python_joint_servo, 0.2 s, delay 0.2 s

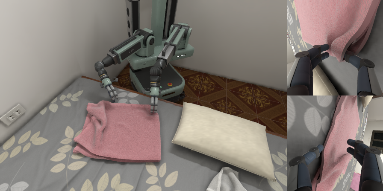R joints 69 80 9 58 -75 -92, 400 -535 58, 82 13 -56, 55 9 83, 59, tips 0 -39 145, 12 38 147, -12 38 146. L joints -48 86 148 -19 -47 29, 576 -325 44, 60 -31 -74, -66 34 -67, 27, tips 0 21 144, 12 -23 145, -12 -23 146. Torso joints 193. Camera 1068 -612 775, -63 28 -73, 39 92 1
right.servo_j([1.209, 1.400, 0.009, 1.004, -1.303, -1.603])
right.gripper.move(0.059)
right.move_thumb(0.000, -0.039, 0.145)
right.move_index(0.012, 0.038, 0.147)
right.move_middle(-0.012, 0.038, 0.146)
left.servo_j([-0.835, 1.495, 0.148, -0.335, -0.816, 0.507])
left.gripper.move(0.027)
left.move_thumb(0.000, 0.021, 0.144)
left.move_index(0.012, -0.023, 0.145)
left.move_middle(-0.012, -0.023, 0.146)
torso.move(0.193)

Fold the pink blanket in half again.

right.gripper.move(0.060)
left.servo_j([-0.838, 1.489, 0.143, -0.339, -0.811, 0.513])
left.gripper.move(0.020)
left.move_thumb(0.000, 0.019, 0.145)
left.move_index(0.012, -0.019, 0.147)
left.move_middle(-0.012, -0.019, 0.147)
